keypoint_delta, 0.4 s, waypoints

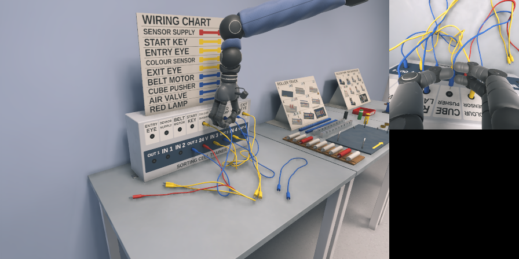R 119 316 873, -3 100 4, -76 0 -65, 0, tips 0 -13 159, 15 8 160, -15 11 161. Base. Camera 493, 0 36 93, 100 1 0

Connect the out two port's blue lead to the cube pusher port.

R497500505499499499499499499t500503498i500498498m500496498 B500500500
